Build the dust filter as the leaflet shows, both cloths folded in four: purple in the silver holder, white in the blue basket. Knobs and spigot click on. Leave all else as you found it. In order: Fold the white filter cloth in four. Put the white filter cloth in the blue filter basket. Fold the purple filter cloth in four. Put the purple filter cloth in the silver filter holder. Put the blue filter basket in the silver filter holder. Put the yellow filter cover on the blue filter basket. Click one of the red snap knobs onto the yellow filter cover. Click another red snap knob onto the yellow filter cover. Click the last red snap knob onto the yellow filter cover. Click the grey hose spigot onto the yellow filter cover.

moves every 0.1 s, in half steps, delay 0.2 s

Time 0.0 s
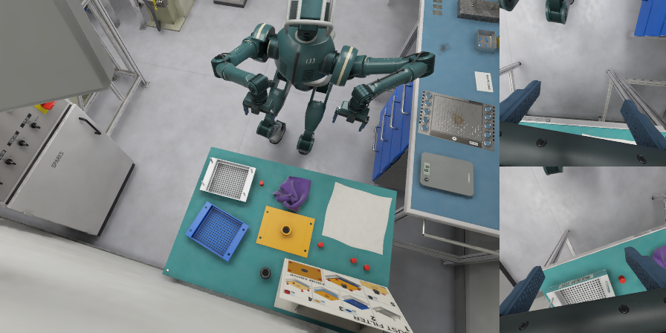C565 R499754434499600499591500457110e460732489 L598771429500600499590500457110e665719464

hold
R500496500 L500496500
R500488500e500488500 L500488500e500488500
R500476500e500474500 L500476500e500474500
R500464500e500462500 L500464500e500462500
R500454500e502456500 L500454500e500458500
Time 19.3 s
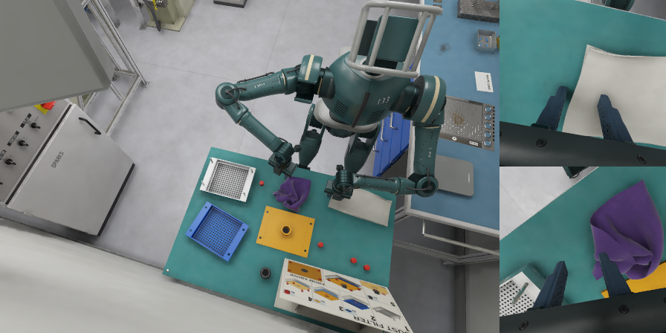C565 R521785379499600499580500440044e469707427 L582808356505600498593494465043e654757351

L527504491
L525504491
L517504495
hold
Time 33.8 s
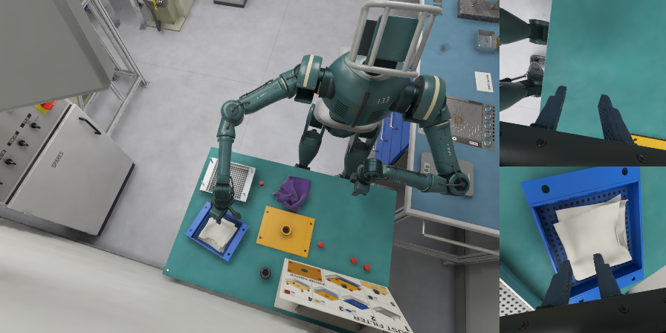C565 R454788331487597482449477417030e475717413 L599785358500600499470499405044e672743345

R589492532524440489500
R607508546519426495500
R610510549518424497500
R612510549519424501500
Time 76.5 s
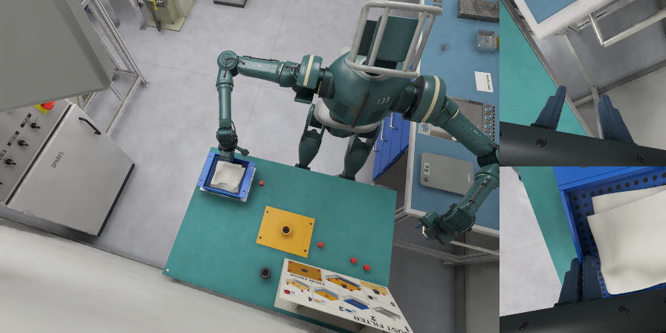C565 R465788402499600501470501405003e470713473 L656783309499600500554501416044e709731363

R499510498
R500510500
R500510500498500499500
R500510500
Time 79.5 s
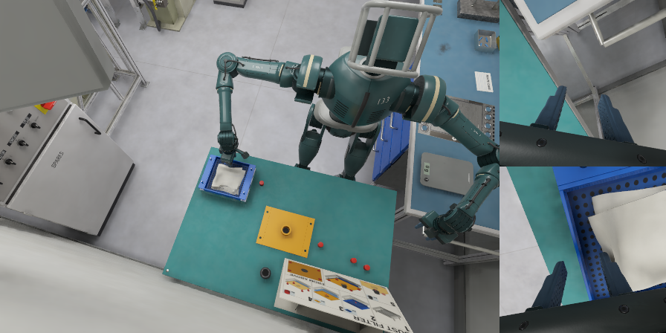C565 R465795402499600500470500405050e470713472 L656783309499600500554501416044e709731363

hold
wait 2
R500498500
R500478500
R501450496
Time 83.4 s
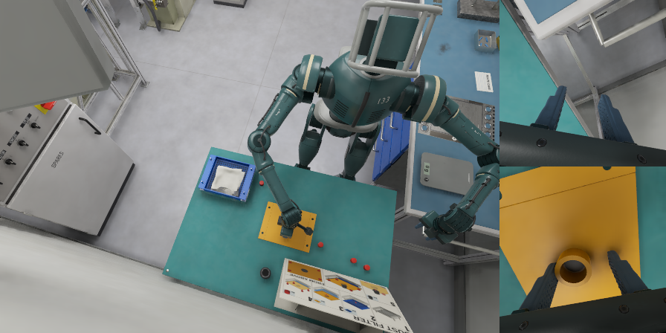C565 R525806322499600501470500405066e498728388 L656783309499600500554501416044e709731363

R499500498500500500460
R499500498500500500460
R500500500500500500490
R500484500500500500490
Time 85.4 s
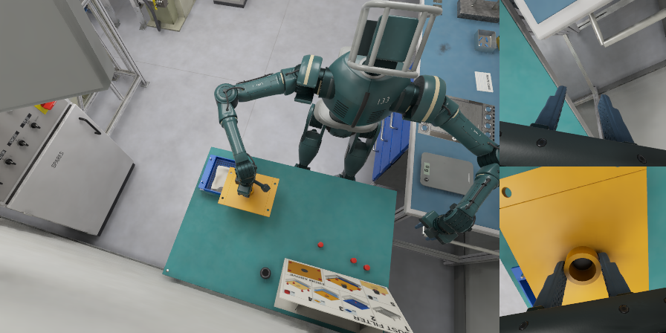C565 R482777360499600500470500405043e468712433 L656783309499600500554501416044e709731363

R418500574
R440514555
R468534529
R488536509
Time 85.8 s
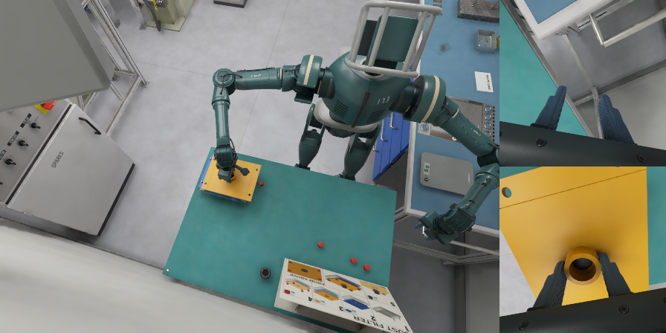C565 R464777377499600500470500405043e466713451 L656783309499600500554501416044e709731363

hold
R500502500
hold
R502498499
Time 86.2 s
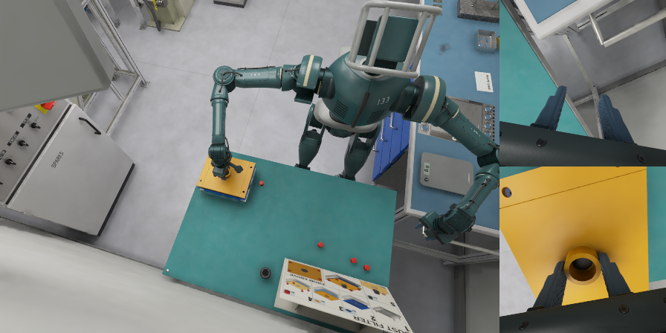C565 R459783381499600501470500405043e467714454 L656783309499600500554501416044e709731363

hold
hold
R502498499
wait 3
R500500500
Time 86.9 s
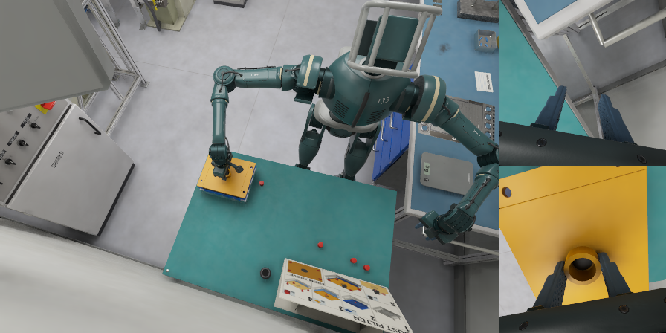C565 R460783381499600501470500405043e467714454 L656783309499600500554501416044e709731363

R498504501
R498510501
R498512501
R498510501
R500510500
R500510500
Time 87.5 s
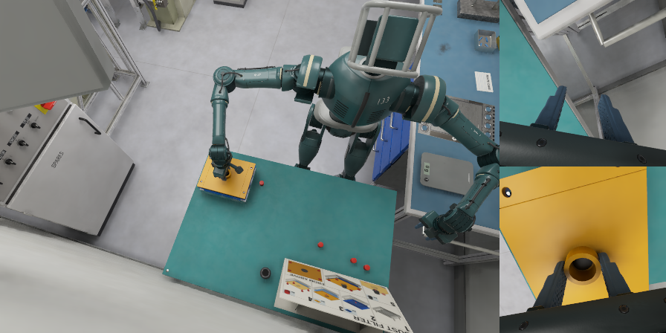C565 R459785381499600501470500405043e466714454 L656783309499600500554501416044e709731363

R500510500
R500510500
R500510500
R500510500
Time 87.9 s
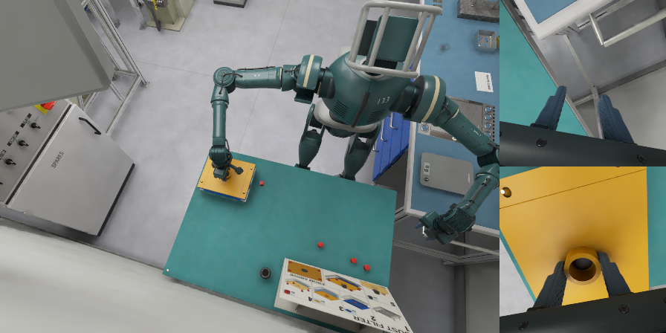C565 R459787381499600501470501405043e466714453 L656783309499600500554501416044e709731363

R500510500
R500508500
hold
hold
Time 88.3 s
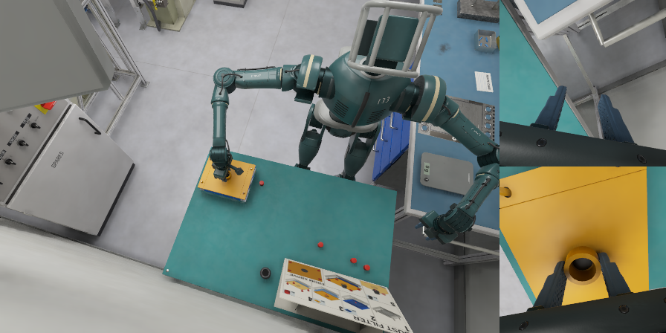C565 R459789381499600501470500405043e466715453 L656783309499600500554501416044e709731363

R500500500
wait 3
R500498500
hold
hold
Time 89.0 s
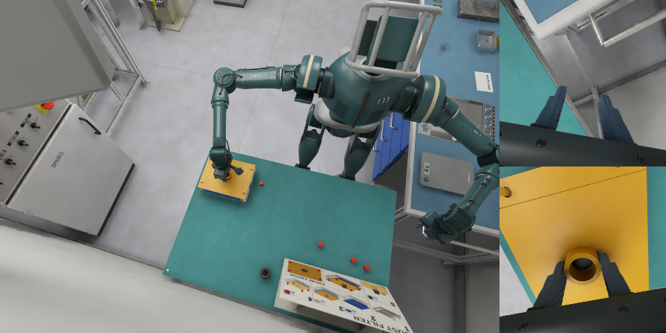C565 R459789381499600501470500405043e466715453 L656783309499600500554501416044e709731363

hold
R500500500500500500514 L500500500500500500496
R500500500500500500511
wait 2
R500498500 L498500499
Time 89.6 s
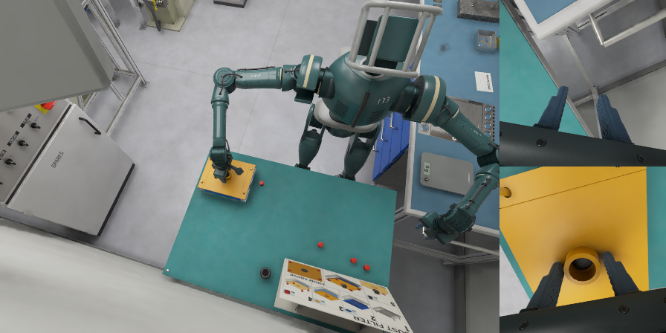C565 R459789381499600501470500405054e466715453 L656783309499600500554501416040e709731363

R500478500 L478506487500504500500
R506456498 L453514473500508500500
R534444495500512500500 L427524457500510500500
R570448492500526500500 L408530448500512500500
R600468488500538500500 L398532442498514501500
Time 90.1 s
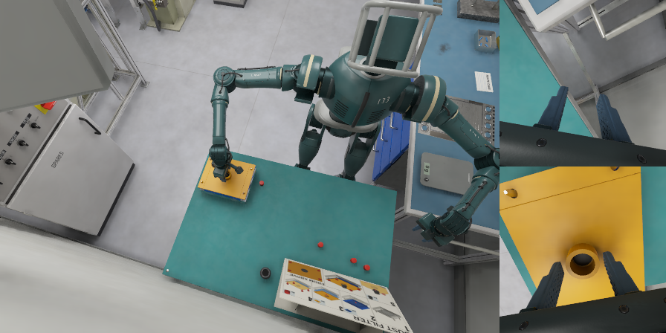C565 R460784381499600501470500405054e467714454 L651784306499600500552501414040e705733360

R618492485500544500500 L397532440498516501500
R624510485499550498500 L395532441498516501500
R623522486499550498500 L393532441498516499500
R593558490499538498500e503512448 L398530442498514499500
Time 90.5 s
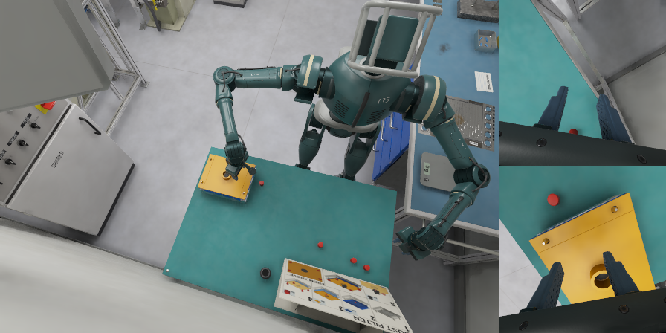C565 R478777378499600501448500415054e466713452 L632790295499600500543501410040e685739348

R560592492502520499500 L404528443498514501500
R528606497500508500500 L424534454498510501500
R510600499499502498500 L449540470498508501500
R501580502 L476546486
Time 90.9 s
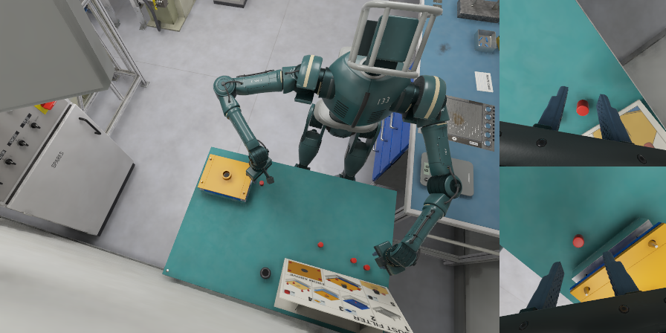C565 R498788376499600501428500431054e467716442 L610797283499600500533501406040e658739341

R501560502 L492546494
R500534500 L499534498
hold
hold
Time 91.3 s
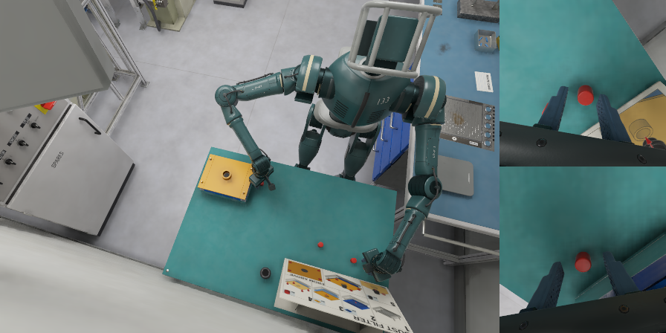C565 R499805376500600501427501432054e468722437 L603806280499600500530500405040e644739342

R500500500
R500500500
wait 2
R498500501
hold
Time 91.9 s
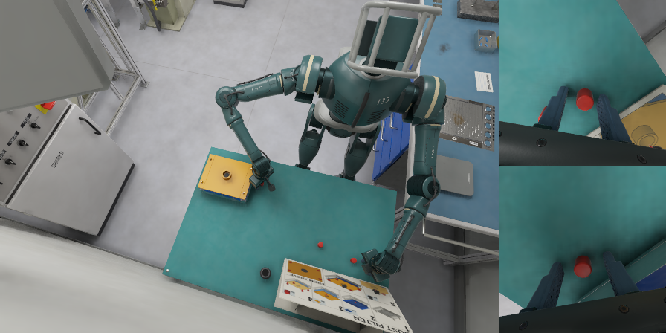C565 R499807376500600501427500432054e468723437 L603807279499600500530500405040e644740342

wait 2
R500500500500500500460 L500500500500500500460
R500500500500500500460
R500500500500500500460
R500500500500500500460
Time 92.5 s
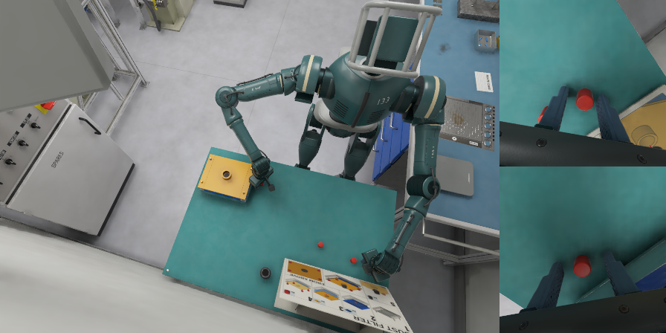C565 R499807376500600501427500432050e468722437 L603807279499600500530500405034e644740342

R500500500500500500463
hold
hold
hold
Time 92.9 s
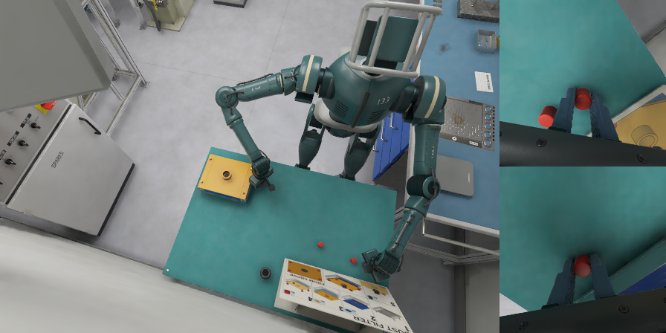C565 R499807376500600501427500432021e468722437 L603807279499600500530500405021e644740342

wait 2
R500486500 L500486500
R500456500 L498458501
R500420500 L487434512
R499390502 L464428535500502500500e525480491
R482382509 L439440560502504499500
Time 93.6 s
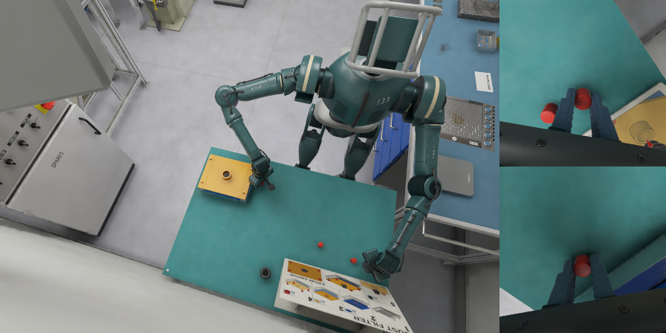C565 R499803376500600501427500432021e467721439 L603804279499600500530500405021e645739341

R452394521500496500500 L423456576502506499500
R421424538502494499500 L415468587502506499500
R396462551502492499500 L412470590500506500500
R381492557502490501500 L412470588500506500500
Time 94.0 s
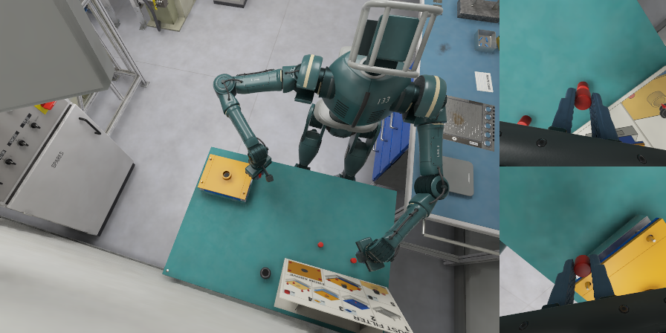C565 R495781378500600500428500431021e466715447 L592791290499600499528500404021e649737341

R375508558501490502500 L412472588502506499500
R374510556501490502500 L412472588502506499500e446494506
R376510556500490500500 L412470588500506500500
R381510552500490500500 L411468586500506500500
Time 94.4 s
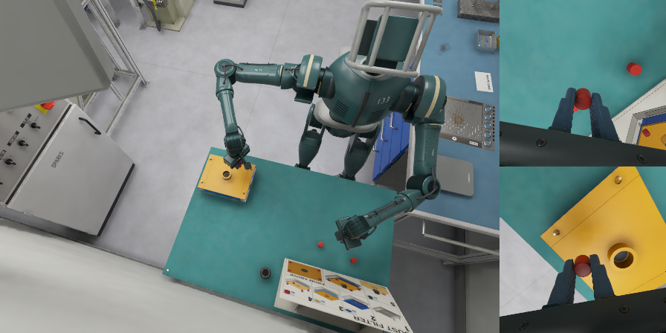C565 R472776389500600501432500426021e468713464 L574785309499600499524500403021e641738342

R389512548501490502500 L413470583
R413522538501492502500 L424474574500504500500
R450538522 L443480559500504500500
R483540507501498502500 L463486539
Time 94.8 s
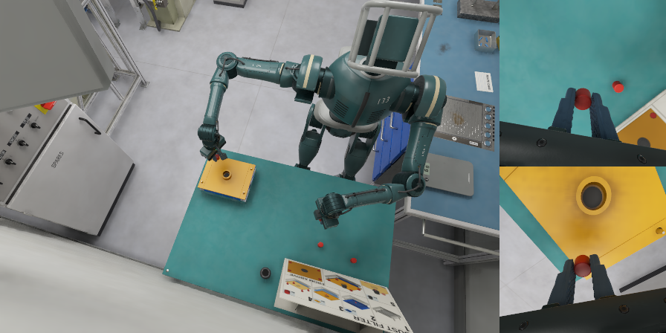C565 R447779400500600501438501422021e470712471 L556779327500600499520499402021e628736345

R498524501 L482494517
R500506500
hold
hold
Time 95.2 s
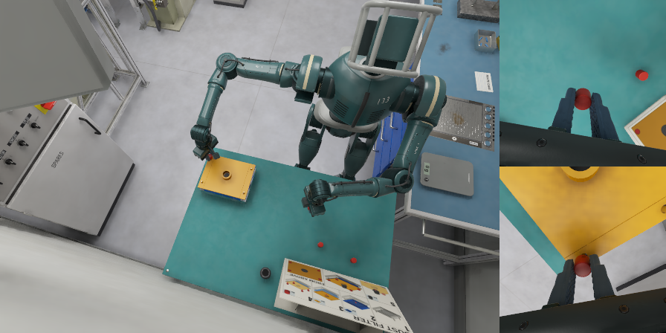C565 R440785403499600501439500421021e469713470 L547776336500600499518499402021e620735348

R501502498
R501508498
R501512498
R499514498
R499514498
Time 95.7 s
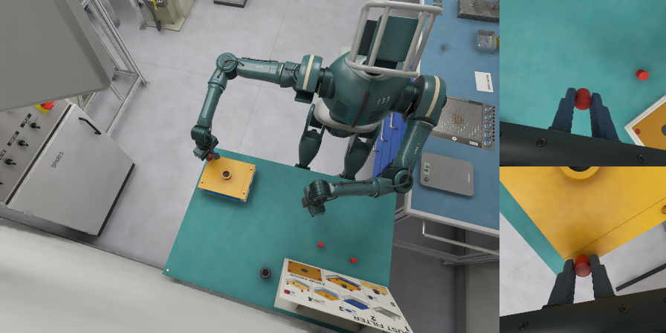C565 R440786403499600501439500421021e469713470 L547776336500600499518499402021e620735348

R500516500
R500514500
R500516500
R500518500
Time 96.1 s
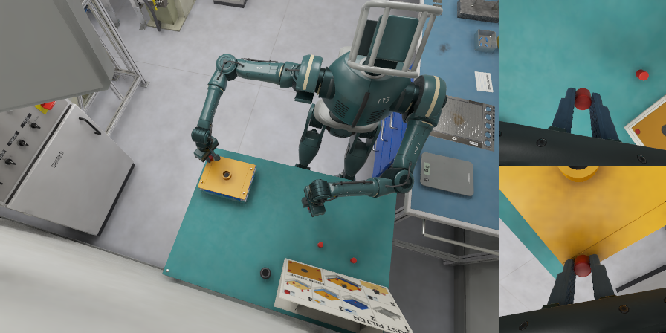C565 R440789403499600501439500421021e469713469 L547776336499600499518499402021e620735348

hold
hold
R500516500 L498500499
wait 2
R498502499500500500519
hold
